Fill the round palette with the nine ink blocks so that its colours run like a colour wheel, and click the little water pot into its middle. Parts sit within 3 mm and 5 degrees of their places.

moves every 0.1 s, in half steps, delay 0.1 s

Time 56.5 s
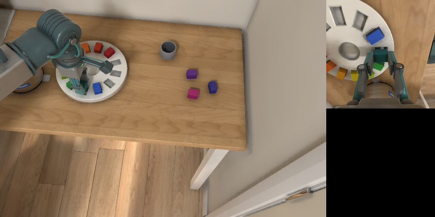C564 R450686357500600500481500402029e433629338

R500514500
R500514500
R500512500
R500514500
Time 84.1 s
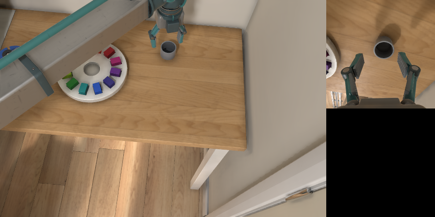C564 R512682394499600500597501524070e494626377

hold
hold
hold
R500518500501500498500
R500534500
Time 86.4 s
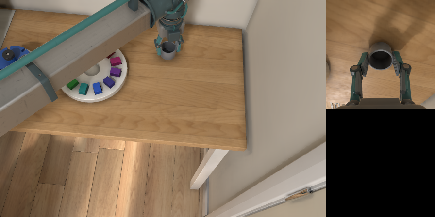C564 R512691394500600500597500524048e494632377

R456446486
R429444478
R406448471
R392460464500502500500
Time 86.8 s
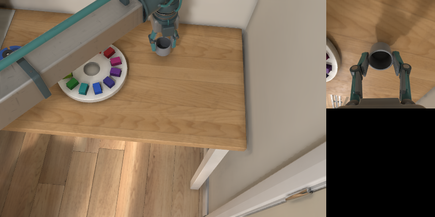C564 R504682392500600500597500524048e484624374

R384472462
R380482461
R376490460
R376500460500502500500
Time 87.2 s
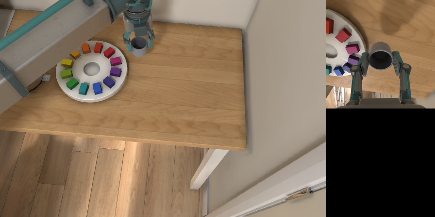C564 R485677386501600500597499523048e465621366

R376506460
R384514462
R396518465499502502500
R414524473
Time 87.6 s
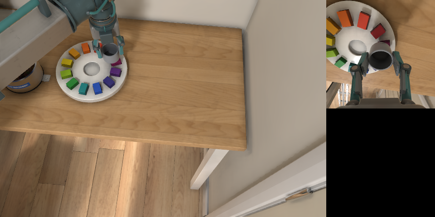C564 R464678379501600500598499522048e446623359

R437524480
R460520488
R479512493
hold
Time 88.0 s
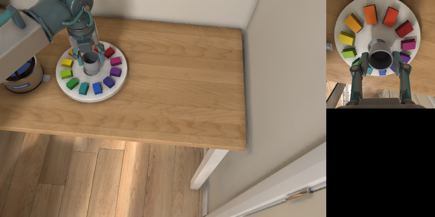C564 R454682376500600500598500521048e438625356

hold
hold
R500502500
R501506498
R501510498
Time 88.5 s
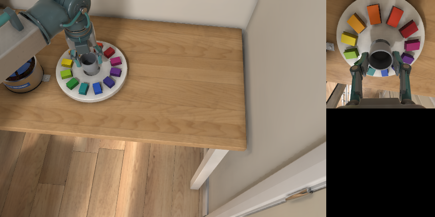C564 R453683376500600500598500521048e438626356

R501512498
R501514498
R501514498
R500514500
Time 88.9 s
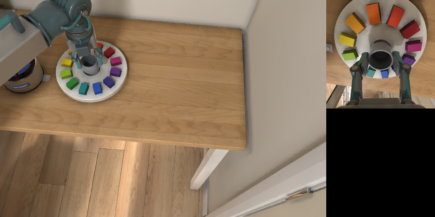C564 R453685375500600500598500521048e438628356

R500512500
R500512500
R500512500
R500512500
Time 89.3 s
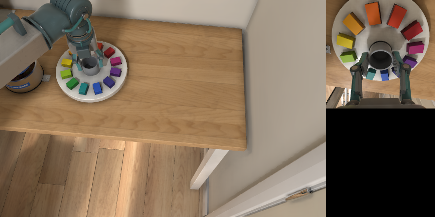C564 R453687375500600500598500521048e438630356

R500512500
R500516500
R501516498
R501516496
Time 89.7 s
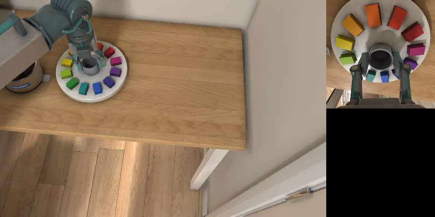C564 R453689376500600500598500521048e438631356

R501510496
R501510498
R501510498
hold
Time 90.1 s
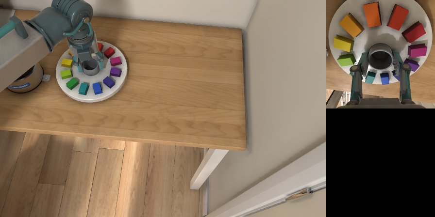C564 R453689376500600501598500521048e438632356

hold
R501504498
R501500498
R501498498
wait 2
R501498498500500500522
hold
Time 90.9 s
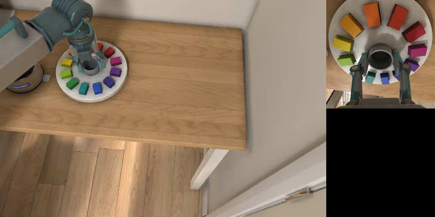C564 R453689376500600501598500521048e438632355

hold
hold
hold
hold
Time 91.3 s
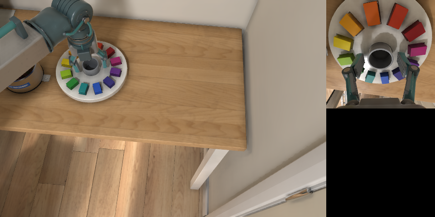C564 R454689375500600501598500521070e438631355

R500492500
R500476500
R499454497
R495434494
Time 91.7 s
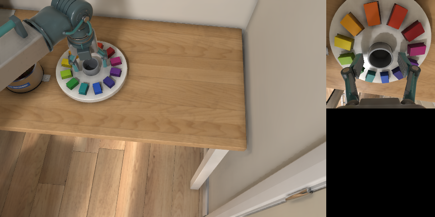C564 R454688375500600501598500521070e438630355

R486418485500500500526
R476408470
R467410458
R463422451
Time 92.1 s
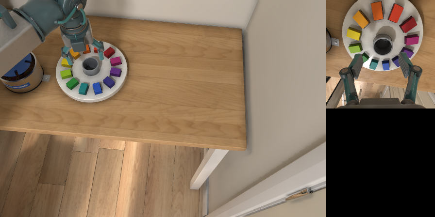C564 R452675373500600501598500521078e436619353

R464440453
R470456461
R479472473
hold
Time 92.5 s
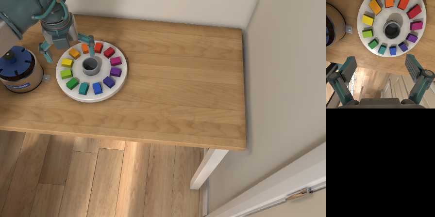C564 R446664365500600501598500521096e430610345

R495496494
hold
hold
hold
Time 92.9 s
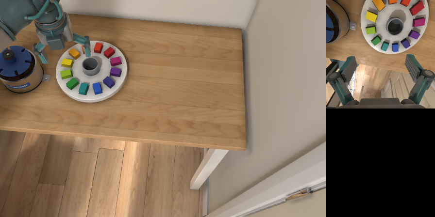C564 R444662364500600501598500521096e429608344

hold
hold
hold
hold
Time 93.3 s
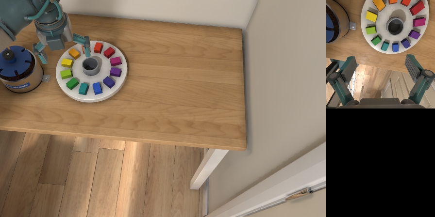C564 R444662364500600500598500521096e429608344

hold
hold
hold
hold
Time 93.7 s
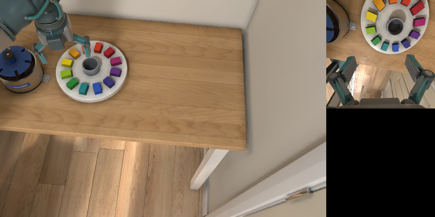C564 R444662364500600500598500521096e429608344

done
